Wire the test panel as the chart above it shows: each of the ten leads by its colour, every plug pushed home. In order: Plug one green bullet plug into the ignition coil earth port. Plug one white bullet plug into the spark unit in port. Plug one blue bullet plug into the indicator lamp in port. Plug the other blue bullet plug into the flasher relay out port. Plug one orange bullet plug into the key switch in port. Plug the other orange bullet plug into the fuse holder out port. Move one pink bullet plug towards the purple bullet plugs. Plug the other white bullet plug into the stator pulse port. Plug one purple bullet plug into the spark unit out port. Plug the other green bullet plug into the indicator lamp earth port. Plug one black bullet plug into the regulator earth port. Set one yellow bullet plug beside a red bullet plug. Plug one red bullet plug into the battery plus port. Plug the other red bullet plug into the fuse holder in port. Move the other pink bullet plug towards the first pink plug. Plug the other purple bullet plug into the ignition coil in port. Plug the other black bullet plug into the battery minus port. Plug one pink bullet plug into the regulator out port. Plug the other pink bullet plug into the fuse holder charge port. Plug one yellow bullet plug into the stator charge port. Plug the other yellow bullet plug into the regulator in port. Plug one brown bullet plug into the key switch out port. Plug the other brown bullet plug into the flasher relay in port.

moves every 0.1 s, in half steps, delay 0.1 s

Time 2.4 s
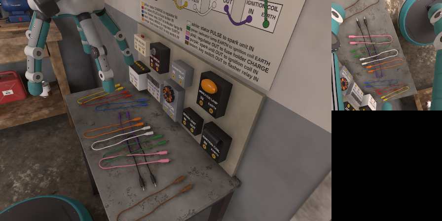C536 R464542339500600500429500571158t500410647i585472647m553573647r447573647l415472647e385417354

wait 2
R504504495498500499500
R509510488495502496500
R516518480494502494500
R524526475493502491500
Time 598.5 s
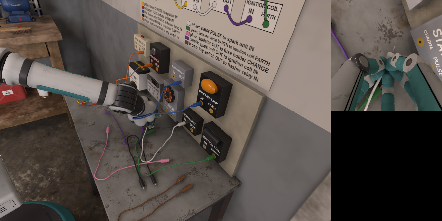C536 R492627411529573562579518442006t500489647i509497645m507508646r496510645l491495645e379553355

R505492470498522495500
R507496469498522495500
R507496469498524495500
R508494467498524495500
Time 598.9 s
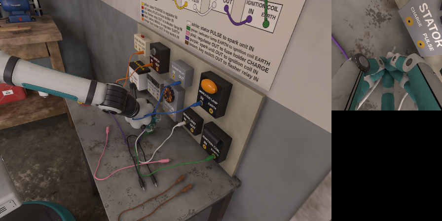C536 R494626404542573554568514428006t500489647i509497645m507508646r496510645l491495645e372551353

R506496466498522495500
R508494473498522495500
R509496482498524495500
R510496502498524495500
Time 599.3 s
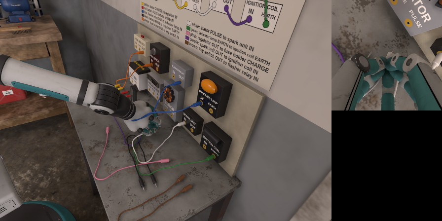C536 R496625398553572545555510417006t500489647i509497645m507508646r496510645l491495645e368549353

R510498520497524497500
R504500531497524497500
R494500534498522495500
R490500533498522495500
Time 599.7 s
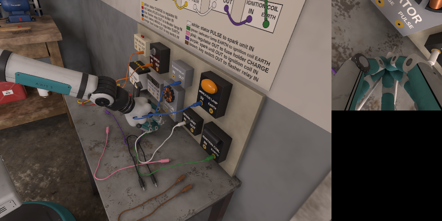C536 R498625402562571533540507409006t500489647i509497645m507508646r496510645l491495645e366549354

R493500531499520496500
R505502523499512496500
R516500514
R516500508500502500500
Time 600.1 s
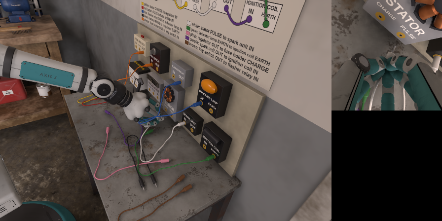C536 R498626408568569524529505405006t500489647i509497645m507508646r496510645l491495645e366549356

R511498506
R506498502
hold
R499498497
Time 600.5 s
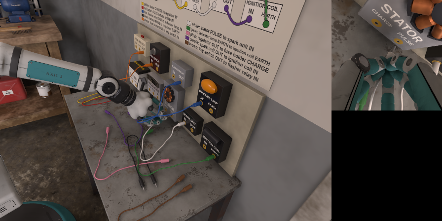C536 R500626409568570524529505404006t500489647i509497645m507508646r496510645l491495645e368550358

hold
hold
hold
hold
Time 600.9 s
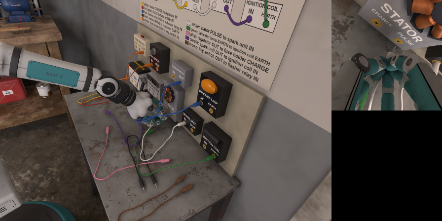C536 R500626409568569524529505404006t500489647i509497645m507508646r496510645l491495645e368550358

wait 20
R501498498
R503498499
R504496501499500502500
R504496501
